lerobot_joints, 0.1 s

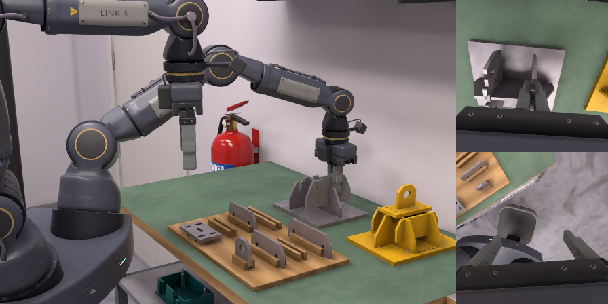R joints -36 13 -5 92 -16 86 14, 383 -100 307, 0 0 -100, 34 -94 0, 110. L joints 19 52 -16 48 -6 71 18, 579 485 72, 0 0 -100, 69 -72 0, 6. Torso joints 528. Base. Camera 704 -1080 575, -24 94 -25, 97 24 -2
{"right_j1.pos": -35.7, "right_j2.pos": 12.9, "right_j3.pos": -4.8, "right_j4.pos": 92.0, "right_j5.pos": -16.1, "right_j6.pos": 85.8, "right_j7.pos": 13.7, "right_grip.pos": 100, "left_j1.pos": 18.7, "left_j2.pos": 51.8, "left_j3.pos": -15.7, "left_j4.pos": 48.5, "left_j5.pos": -5.8, "left_j6.pos": 71.5, "left_j7.pos": 17.9, "left_grip.pos": 5, "t1.pos": 527.8, "forward.pos": 0.0, "left.pos": 0.0, "turn_left.pos": 0.0}

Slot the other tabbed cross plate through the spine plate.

{"right_j1.pos": -35.7, "right_j2.pos": 12.9, "right_j3.pos": -4.8, "right_j4.pos": 92.1, "right_j5.pos": -16.1, "right_j6.pos": 85.8, "right_j7.pos": 13.7, "right_grip.pos": 100, "left_j1.pos": 18.9, "left_j2.pos": 52.2, "left_j3.pos": -15.6, "left_j4.pos": 48.2, "left_j5.pos": -5.7, "left_j6.pos": 71.4, "left_j7.pos": 17.8, "left_grip.pos": 0, "t1.pos": 527.9, "forward.pos": 0.0, "left.pos": 0.0, "turn_left.pos": 0.0}
